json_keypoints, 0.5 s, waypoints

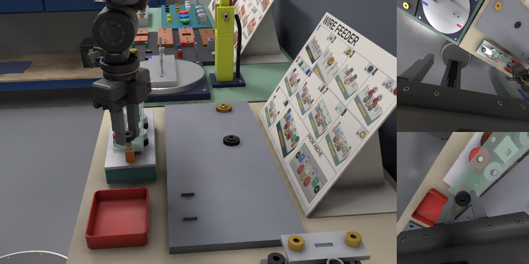R 346 -364 106, 0 1 -100, 81 59 0, 29. L 457 -10 447, 0 0 -100, 0 -100 0, 110. Camera 196 -1110 504, 33 82 -47, 93 -38 -2
{"right": {"points": [345.6, -365.1, 225.6, 325.9, -378.7, 105.5, 365.2, -350.1, 105.7]}, "left": {"points": [457.2, -10.3, 567.0, 457.1, -75.2, 446.9, 457.1, 54.8, 447.1]}}

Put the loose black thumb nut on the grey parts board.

{"right": {"points": [346.2, -365.5, 227.8, 330.4, -376.3, 107.8, 361.6, -353.5, 107.8]}, "left": {"points": [457.2, -10.2, 567.1, 457.1, -75.1, 447.0, 457.1, 54.9, 447.1]}}
